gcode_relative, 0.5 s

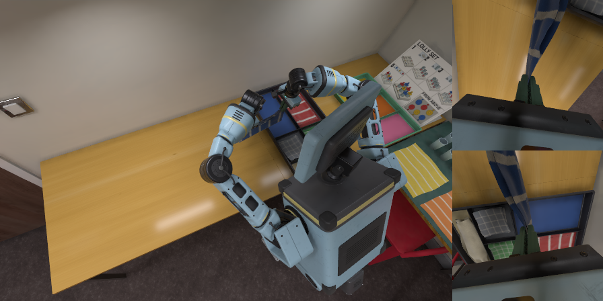R 540 -123 1029, 7 0 -100, 100 0 7, 3. L 539 105 1026, 7 0 -100, -100 1 -7, 3. Base. Camera 83 519 1943, 38 -27 -89, -51 -86 4

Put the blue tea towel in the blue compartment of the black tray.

T1 G91 G1 X0.0 Y0.0 Z0.0 A0.0 B0.0 C0.0 S2.6
T2 G91 G1 X0.0 Y0.0 Z0.0 A0.0 B0.0 C0.0 S1.8
M100 (base) 11.7 -80.6 1.4
